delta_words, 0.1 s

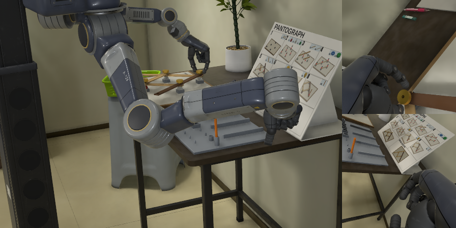R 203 495 1233, -8 95 30, 33 -26 91, 16, tips 18 25 107, 17 68 108, 6 43 74, -10 40 66, -22 39 60. L 78 561 2125, 1 100 1, -100 1 2, 10, tips 2 -29 124, 28 -62 126, 7 -45 69, -10 -42 62, -22 -41 55. Base. Camera 629, -2 33 94, 100 6 0

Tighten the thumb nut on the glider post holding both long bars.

R right 0 open 1t500500500i500500500m500500500r500500499l500501500 L right 0 open 7t513505500i488496500m500500499r500500500l500500500 B500500500
